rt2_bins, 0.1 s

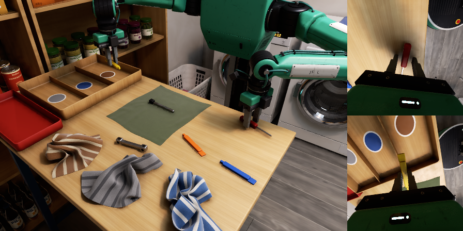R 619 -247 123, 0 -1 -100, -98 18 0, 15. L 487 321 19, 0 0 -100, -98 21 0, 39. Base. Camera 1194 588 551, -61 -54 -58, -66 75 -1

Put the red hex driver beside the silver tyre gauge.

0 128 128 128 128 128 128 226 128 128 128 128 128 128 171 128 128 128
